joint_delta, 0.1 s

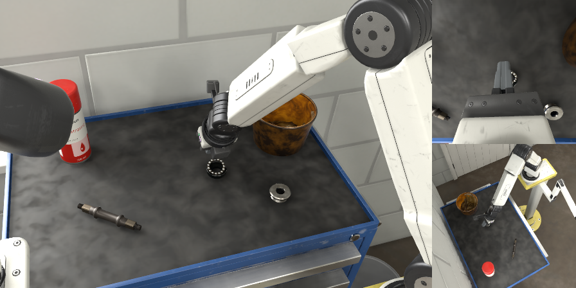R joints -26 29 115 -51 16 72, 568 175 43, 49 0 -87, 1 -100 0, 0. Camera -85 383 679, 70 -24 -67, -29 -96 3

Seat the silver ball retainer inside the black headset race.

R499510500467495535500
